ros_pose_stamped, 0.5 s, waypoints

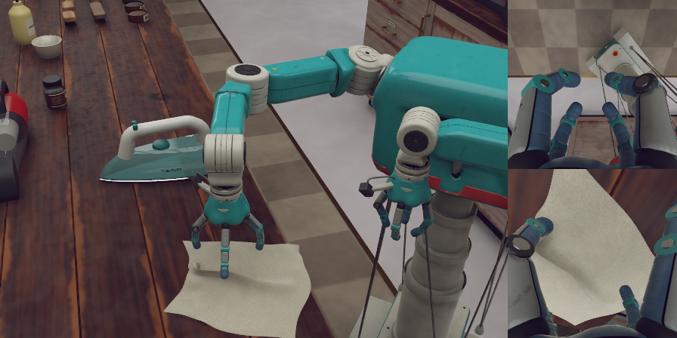R 585 -337 48, 0 1 -100, -45 89 1, 107, tips 0 -60 123, 94 0 110, 0 60 123, -94 0 110. L 419 -45 90, 0 0 -100, 0 -100 0, 40, tips 0 27 123, 26 0 123, 0 -26 123, -26 0 123. Camera 1320 116 819, -73 -39 -57, -48 88 0
right_pose: {position: {x: 0.5845, y: -0.3368, z: 0.0483}, orientation: {x: 0.231, y: -0.973, z: -0.003, w: 0.002}}
right_gripper: {position: 0.1070}
right_thumb: {thumb_x: 0.0000, thumb_y: -0.0602, thumb_z: 0.1233}
right_index: {index_x: 0.0942, index_y: 0.0000, index_z: 0.1104}
right_middle: {middle_x: 0.0000, middle_y: 0.0603, middle_z: 0.1232}
right_ring: {ring_x: -0.0942, ring_y: 0.0000, ring_z: 0.1104}
left_pose: {position: {x: 0.4190, y: -0.0453, z: 0.0903}, orientation: {x: 1.000, y: 0.000, z: -0.001, w: 0.000}}
left_gripper: {position: 0.0402}
left_thumb: {thumb_x: 0.0000, thumb_y: 0.0271, thumb_z: 0.1234}
left_index: {index_x: 0.0265, index_y: 0.0000, index_z: 0.1233}
left_middle: {middle_x: 0.0000, middle_y: -0.0265, middle_z: 0.1233}
left_ring: {ring_x: -0.0265, ring_y: 0.0000, ring_z: 0.1233}

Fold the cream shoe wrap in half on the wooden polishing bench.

right_pose: {position: {x: 0.5599, y: -0.4048, z: 0.0443}, orientation: {x: 0.221, y: -0.975, z: -0.002, w: 0.005}}
right_gripper: {position: 0.0741}
right_thumb: {thumb_x: 0.0000, thumb_y: -0.0477, thumb_z: 0.1234}
right_index: {index_x: 0.0965, index_y: 0.0000, index_z: 0.1080}
right_middle: {middle_x: 0.0000, middle_y: 0.0381, middle_z: 0.1231}
right_ring: {ring_x: -0.0965, ring_y: 0.0000, ring_z: 0.1080}
left_pose: {position: {x: 0.4177, y: -0.0454, z: 0.0908}, orientation: {x: 1.000, y: 0.000, z: -0.001, w: 0.000}}
left_gripper: {position: 0.0404}
left_thumb: {thumb_x: 0.0000, thumb_y: 0.0272, thumb_z: 0.1235}
left_index: {index_x: 0.0268, index_y: 0.0000, index_z: 0.1229}
left_middle: {middle_x: 0.0000, middle_y: -0.0268, middle_z: 0.1229}
left_ring: {ring_x: -0.0268, ring_y: 0.0000, ring_z: 0.1229}
